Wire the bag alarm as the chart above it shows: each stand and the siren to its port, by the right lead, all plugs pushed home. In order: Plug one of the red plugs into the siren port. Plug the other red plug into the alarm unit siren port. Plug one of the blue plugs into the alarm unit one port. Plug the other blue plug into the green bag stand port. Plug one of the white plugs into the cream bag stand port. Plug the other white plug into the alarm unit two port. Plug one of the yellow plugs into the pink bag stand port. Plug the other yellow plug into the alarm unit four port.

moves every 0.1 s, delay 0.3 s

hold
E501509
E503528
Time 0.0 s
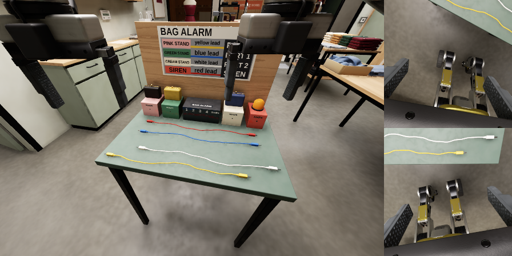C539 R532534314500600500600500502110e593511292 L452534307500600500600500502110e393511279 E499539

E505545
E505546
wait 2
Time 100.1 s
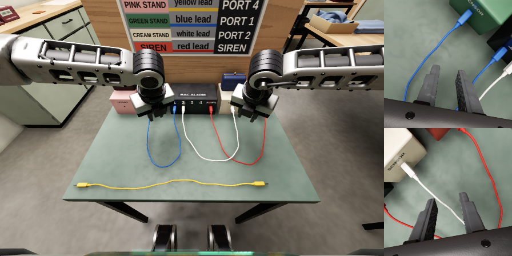C550 R547590333519594529583501444033e602523291 L465590334482594529584499555025e408523298 E500550

R506501476499515500500 L474501477500484500505
R506502476499514500500 L475503477499485500500
R504503476500514499500e501499499 L476504476499486501500
R502504477500513499500 L476505476500486501500e482501483
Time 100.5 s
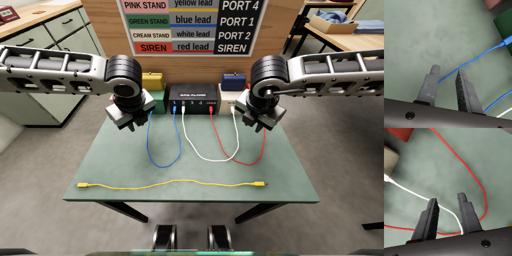C550 R550589322526594522563501423028e604524289 L451589322474594523564499576025e395524289 E500550

R501505478499513500504 L476505476500486500500
R501506478500513500500 L477505476500487500500
R501507478500512500497 L478506477499487500503
R500506478500512500500 L479506478499488500500
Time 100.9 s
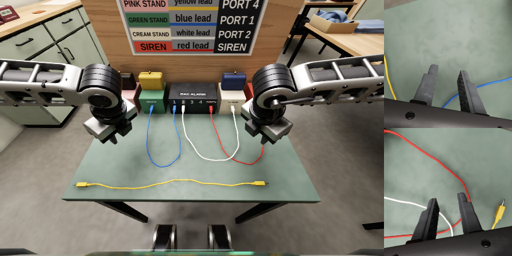C550 R551590311530594516546500411028e604524289 L440591311470594516546500589030e387525281 E500550

R500506479499512500500 L480507478500488501497
R499507480499510500500 L480507479500489501500
R499507481500510500500 L481508479500489500500
R499507482500510500500 L482508480500490500500
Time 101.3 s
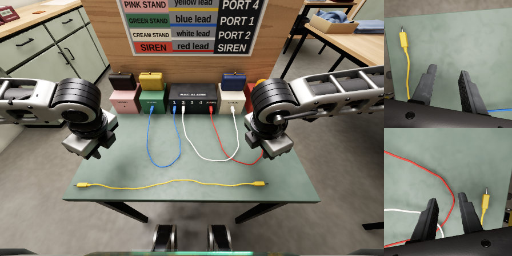C550 R551593301533594510528500404029e604526289 L430593301467594509528500596033e380527272 E500550

R499507483500509500500 L484507481500491500500
R500507485500508500500 L485506483500492500500
R500507485500507500500 L487506484499492500505
R500506487500506500500 L488506486500493500500
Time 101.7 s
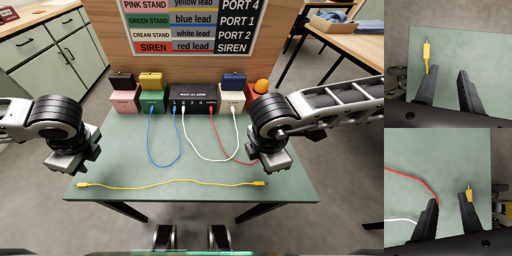C550 R551596293534594505513500401029e603529290 L422597292466594504512500599028e375530261 E500550

R499505489500505500500 L490505488500494500497
R499503493 L494502493
R500501498499501500500
hold
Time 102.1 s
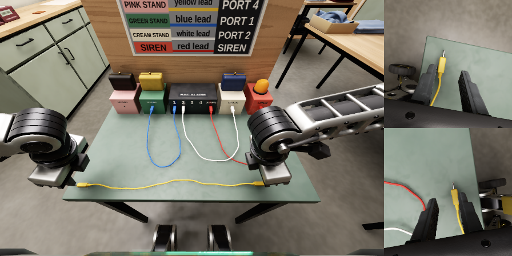C550 R551599287534594501502500400029e602532290 L416599285466594500501500600033e372531252 E500550

hold
L500500500
hold
hold
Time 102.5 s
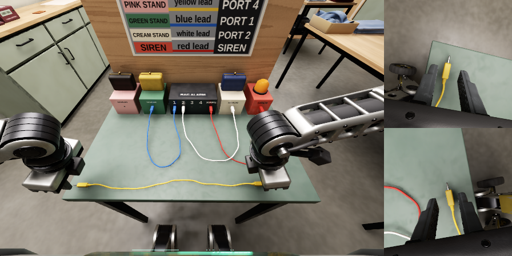C550 R551599286534594500501500400029e602532290 L415600284466594500499500600030e372531252 E500550

R500505500501500500503 L500505500
R500510500 L500509500500500500503
R501514499500500500495 L500513501
R501516499500500501494 L500516501500499500493
R500517500 L500517500
R500516500 L501517500e503501509
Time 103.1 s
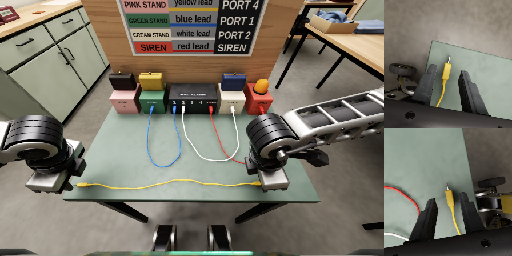C550 R551602286534594501501500400032e602535291 L415602284466594500499500600033e372532253 E500550

R500514500 L501514501
R500512500 L500511501
R500506500
L500502500
